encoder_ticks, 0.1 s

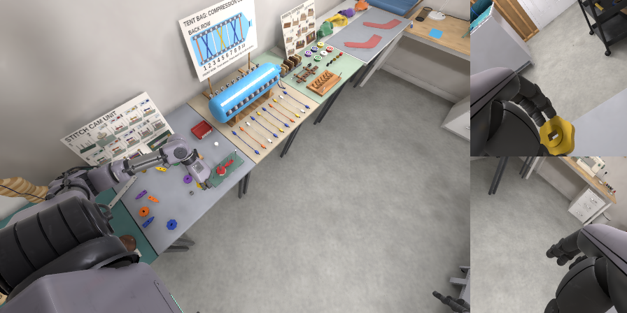R joints -8 59 125 41 -69 32, 455 -425 311, 0 0 -100, 100 0 0, 96, tips 15 -12 123, 26 105 124, 5 106 125, -16 106 122, -40 102 103. L joints -21 49 116 80 -76 -75, 287 346 137, -1 1 -100, -2 100 1, 43, tips 15 -17 124, 23 -75 125, 5 -74 125, -12 -41 57, -27 -39 53. Torso joints 785. Base. Head 45 62. Camera 205 46 899, 33 33 -88, 71 -71 0
1959,2714,3469,2509,1268,2408,96,15,-12,123,26,105,124,5,106,125,-16,106,122,-40,102,103,1813,2603,3367,2960,1184,1198,43,15,-17,124,23,-75,125,5,-74,125,-12,-41,57,-27,-39,53,785,0,0,2048,2561,2754

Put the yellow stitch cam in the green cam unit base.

1959,2715,3469,2510,1269,2409,96,15,-12,123,26,105,124,5,106,125,-16,106,122,-40,102,103,1899,2581,3336,2965,1103,1200,28,16,-28,122,22,-68,124,5,-71,124,-11,-41,57,-27,-39,52,785,0,0,2048,2562,2752
